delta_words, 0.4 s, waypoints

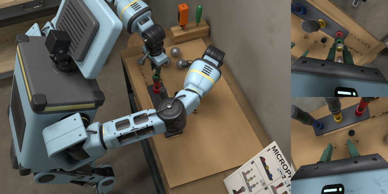R 119 1150 806, -39 92 -9, -21 1 98, 46. L -25 1106 888, 0 100 0, -60 0 80, 21. Base. Camera 1291, -5 83 56, 100 6 0

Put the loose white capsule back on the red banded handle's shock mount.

R right 0 L left 2 down 13 near 1 tipaway 0 close 20 B500500500
